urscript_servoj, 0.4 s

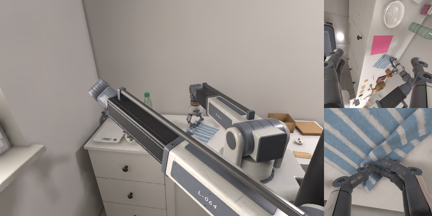R joints 69 85 133 -1 -84 -85, 246 -688 817, -1 -1 -100, 96 28 -1, 10, tips 0 -15 145, 12 12 146, -12 12 146. L joints -35 102 232 33 -92 139, 521 -327 1039, -21 -52 -83, 23 -85 47, 126, tips 0 75 145, 12 -74 147, -12 -74 147. Torso joints 601. Camera 242 363 1478, 18 -87 -46, -98 -18 -5
servoj([1.2045, 1.4823, 0.133, -0.0105, -1.4733, -1.4852]) # right
rq_move(235) # right
set_thumb([0.000, -0.015, 0.145]) # right
set_index([0.012, 0.012, 0.146]) # right
set_middle([-0.012, 0.012, 0.146]) # right
servoj([-0.6172, 1.7738, 0.232, 0.5717, -1.6091, 2.4346]) # left
rq_move(0) # left
set_thumb([0.000, 0.075, 0.145]) # left
set_index([0.012, -0.074, 0.147]) # left
set_middle([-0.012, -0.074, 0.147]) # left
set_torso([0.601])

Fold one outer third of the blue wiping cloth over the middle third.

servoj([1.2136, 1.4796, 0.132, -0.0105, -1.4713, -1.4938]) # right
rq_move(177) # right
set_thumb([0.000, -0.029, 0.146]) # right
set_index([0.012, 0.029, 0.146]) # right
set_middle([-0.012, 0.029, 0.147]) # right
